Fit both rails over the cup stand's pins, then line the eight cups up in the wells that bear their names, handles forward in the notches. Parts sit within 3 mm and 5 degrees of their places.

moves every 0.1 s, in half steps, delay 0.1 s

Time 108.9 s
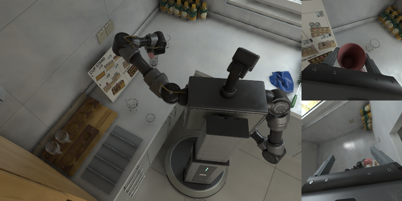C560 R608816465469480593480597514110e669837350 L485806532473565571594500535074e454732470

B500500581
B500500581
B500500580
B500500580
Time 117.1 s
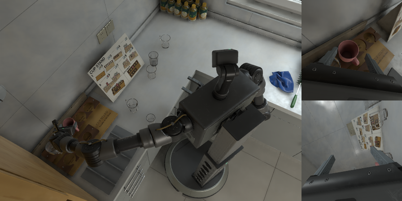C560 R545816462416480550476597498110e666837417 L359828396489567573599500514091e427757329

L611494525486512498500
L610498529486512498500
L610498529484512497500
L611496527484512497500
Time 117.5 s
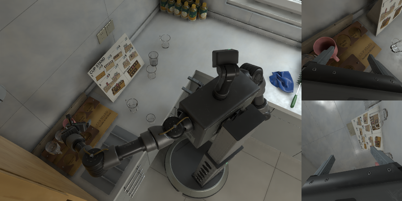C560 R545816462416480550476597498110e666837417 L384827401496575566600500506104e432753315

L609496527485512500500
L603498527487510500500
L587498522488508498500
L569498519490508499500
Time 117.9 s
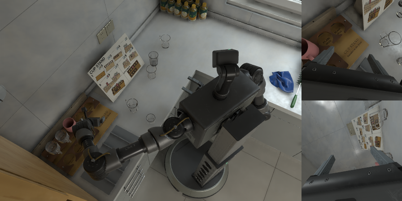C560 R545816462416480550476597498110e666837417 L402826406499580560600501500104e433753312

L550498513
L535500509496504499500
L520500504
hold
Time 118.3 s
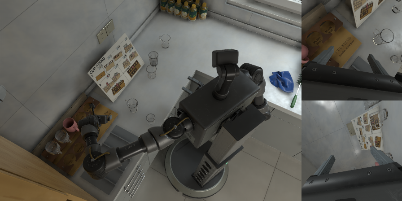C560 R545816462416480550476597498110e666837417 L412826408502583556600500497104e433752313

hold
hold
B500500499
B500500494
B500500486
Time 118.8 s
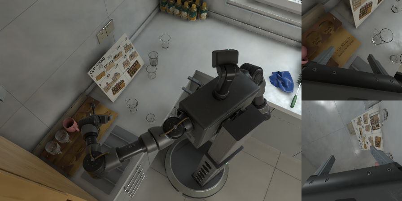C560 R545816462416480551476597498110e666837417 L412826409502583556600500496104e433752313

B500500477
B500500470
L501500502 B500500463
R502500501 L501500502 B500500457
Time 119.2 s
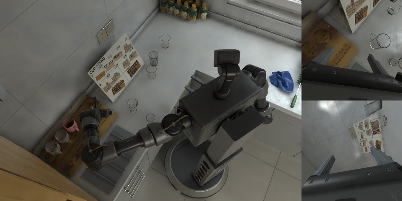C560 R552816465420480557476597500110e668837412 L415826421506583556599500489104e429752323

B500500451
B500500444
R502500501 L501498502 B500500439
L501498502500502500500 B500500434
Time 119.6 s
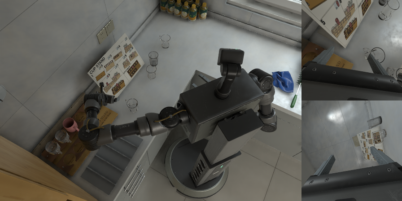C560 R566816468430480569476597503110e672837399 L424826447515583554596500473104e422752346

B500500430
B500500425
B500500423
L502500501 B500500420
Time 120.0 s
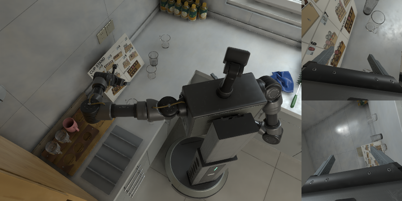C560 R588816469449480584477597509110e674837374 L445826484528583549586500450104e419752390

B500500418
R502500501 B500500417
B500500416
B500500416
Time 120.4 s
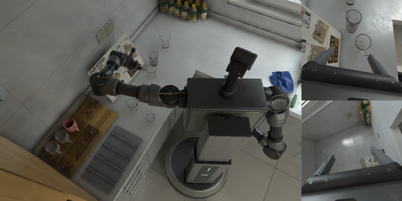C560 R608816466468480593480597514110e671837356 L472826511538583541573500432104e424752420

B500500419
B500500419
B500500423
B500500424
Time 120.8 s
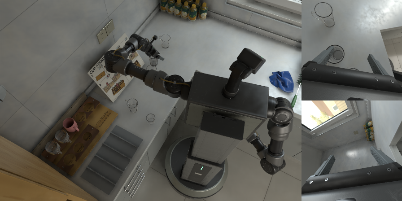C560 R628816456492480598484597518110e663837335 L508826534547583531554500416104e439752458

B500500427
B500500433
B500500438
L498500499 B500500443
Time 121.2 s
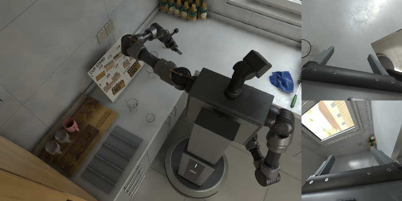C560 R645816443516480597489597522110e648837314 L547826547553583518533500406104e466752493

B500500449
L498500499 B500500454
B500500462
R498500501 L498498499 B500500468
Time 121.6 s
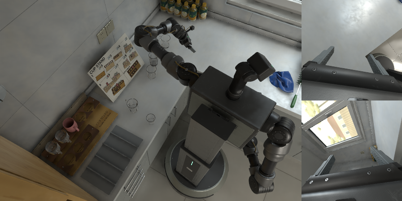C560 R654816433529480594492597523110e638837306 L570826550555583511519500402104e483752508

B500500475
B500500482
L496500499500498500500 B500500490
hold
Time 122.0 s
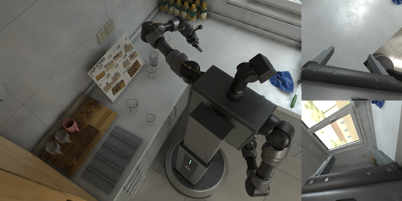C560 R656816429534480592493597523110e634837303 L580826550556583508514500401104e489752513

hold
hold
hold
hold
L488492507
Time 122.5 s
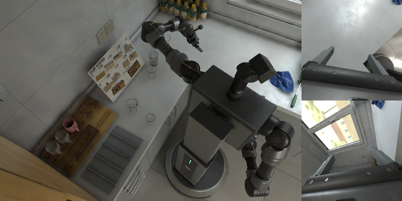C560 R656816429535480592493597523110e634837303 L580826550556583508514500401104e490752513

L471484514
L451474523500498500500
L438468531
L424466538500498500500
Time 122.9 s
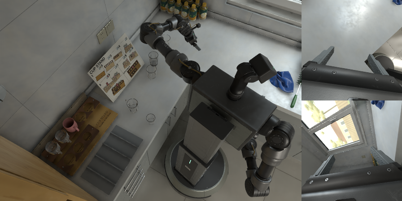C560 R657816429534480592493597524110e634837303 L574823553556583508515500401104e487753511

L414468543
L407474545499498502500
L406478549
L406486547500498500500
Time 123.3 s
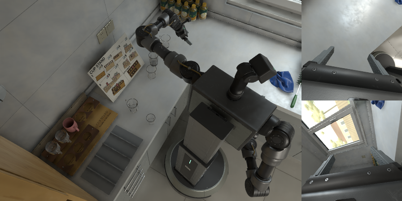C560 R656816429534480592493597524110e634837303 L557816561556583509516500401104e481754506

L406494549500496500500
L404502548
L406510549499498502500
L406516549499498502500
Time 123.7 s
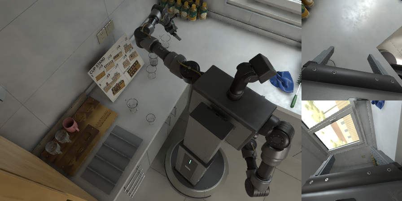C560 R656816429534480592493597524110e634837303 L538815571556582510518500402104e480754505

L408522547
L411530544501498502500
L421536541499498502500e568490550
L433536536499496502500e571496549
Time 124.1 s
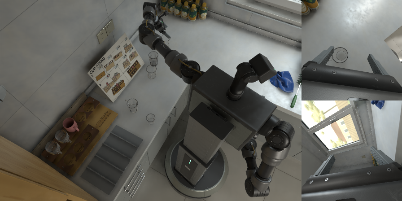C560 R656816429534480592493597523110e634837303 L519819580556582510519500402104e487752511

L441526535e566504543
L457520525e546512528
L471516514501500502500e529518515
hold
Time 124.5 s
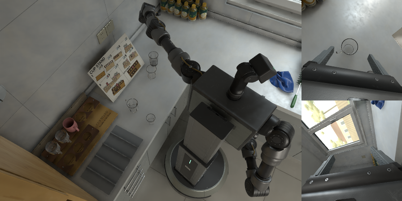C560 R657816429534480592493597523110e634837303 L508825586556582511520499402104e500753519

hold
hold
L500500500
L502500501
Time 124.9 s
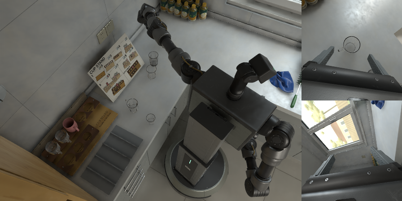C560 R656816429534480592493597523110e634837303 L506826587555583511520500402104e501755520

L506508502
L510518501
L518534503
L528550504500502500500
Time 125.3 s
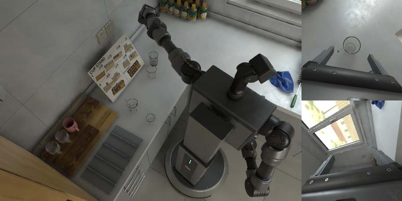C560 R656816429534480592493597523110e634837303 L507828587555583511520500402104e501755520

L536560507
L539564508
L538558507
L532548505
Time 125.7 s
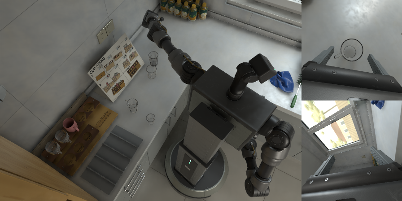C560 R656816429534480592493597523110e634837303 L515841588555583510519499402104e501761520

L524534503502500501500
L518524503
L510514503
hold
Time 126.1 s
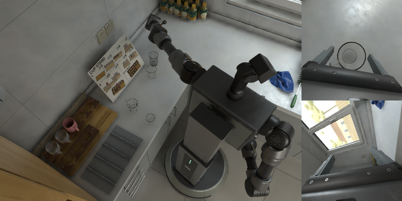C560 R656816429534480592493597523110e634837303 L519847589555583511519500402104e502765520

hold
hold
L500500500500500500460
L500500500500500500460
L501500498500500500460
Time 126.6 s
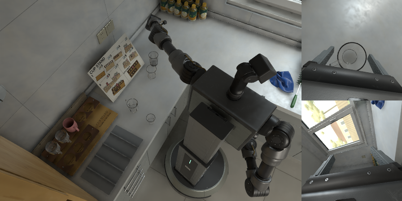C560 R656816429534480592493597524110e634837303 L519848589555583511519500402101e503766520

L501500498500500500460
L500500500500500500460
L500500500500500500490
L500500500500500500490
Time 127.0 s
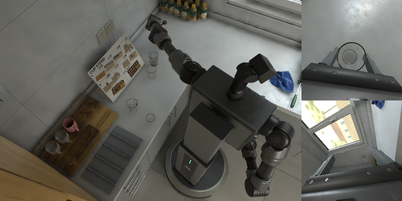C560 R656816429534480592493597524110e634837303 L519848589555583511519500402076e502766520

L500500500500500500490
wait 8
L502498501
hold
hold
hold
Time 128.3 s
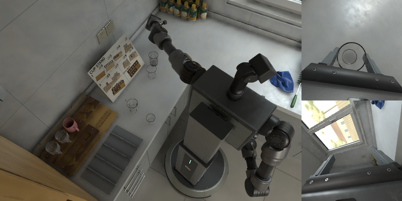C560 R656816429534480592493597523110e634837303 L520848589555583511519500402076e503766520

L500484500
L502466501
L509444497500494500500
L521432487500490500500
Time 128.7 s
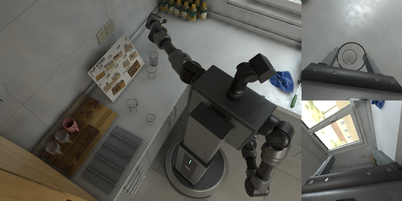C560 R656816429534480592493597523110e634837303 L520844590555583511520500402076e502764520

L541438475498480499500
L560450468500472500500
L571458465500464500500
L578460463501462498500
